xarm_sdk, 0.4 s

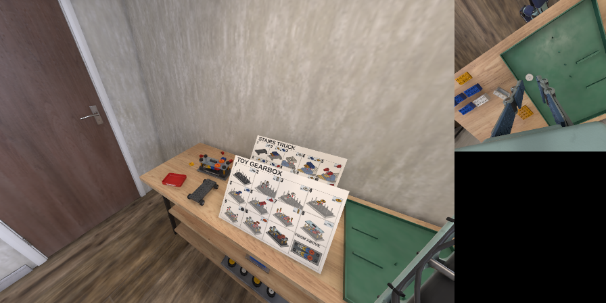R 252 -450 145, 0 0 -100, 59 81 0, 33. Base. Head 14 31. Camera 7 156 630, 83 20 -52, 23 -97 0
arm.set_servo_cartesian([252.0, -449.7, 145.1, 180.0, 0.2, 144.0])
arm.set_gripper_position(204)
base.move(0.0, 0.0, 0.0)
head.move(13.5, 31.2)

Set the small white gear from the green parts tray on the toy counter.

arm.set_servo_cartesian([254.6, -455.5, 133.1, 180.0, 0.1, 134.3])
arm.set_gripper_position(185)
